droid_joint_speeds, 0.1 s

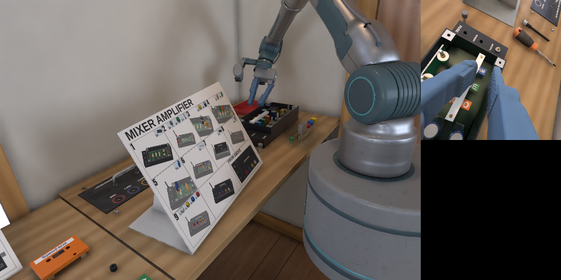R joints 40 47 84 29 80 23, 508 -244 922, -4 65 -76, 97 19 11, 22. Torso joints 160. Base. Camera -46 691 1282, 58 -69 -43, -78 -62 -7

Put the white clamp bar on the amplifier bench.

[0.29, 0.10, 0.08, 0.28, 0.01, 0.00, 0.76, 0.000, 0.000, 0.000, 0.00]
